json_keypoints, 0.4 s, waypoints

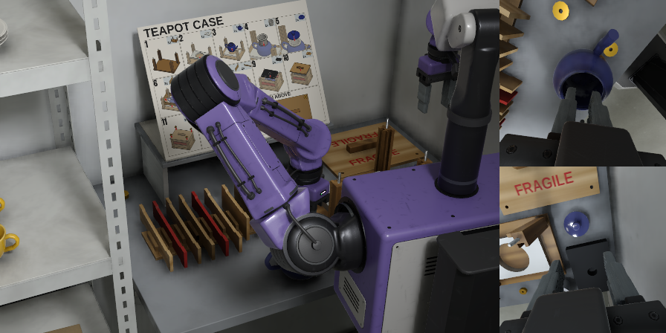R 621 -282 212, 0 0 -100, 12 -99 0, 55. L 373 135 116, 0 1 -100, -86 -50 0, 20. Base. Camera -891 627 1133, 81 -24 -54, -28 -96 1
{"right": {"points": [620.3, -282.6, 332.1, 616.1, -244.9, 212.2, 625.2, -319.6, 212.0]}, "left": {"points": [373.2, 134.6, 235.5, 356.0, 125.3, 115.5, 390.4, 145.2, 115.6]}, "base": [0.0, 0.0, 0.000]}

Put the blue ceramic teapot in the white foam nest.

{"right": {"points": [620.2, -282.4, 332.2, 616.0, -244.7, 212.3, 625.1, -319.4, 212.1]}, "left": {"points": [372.3, 132.6, 232.8, 355.1, 123.1, 112.8, 389.8, 142.6, 112.8]}, "base": [0.0, 0.0, -0.001]}
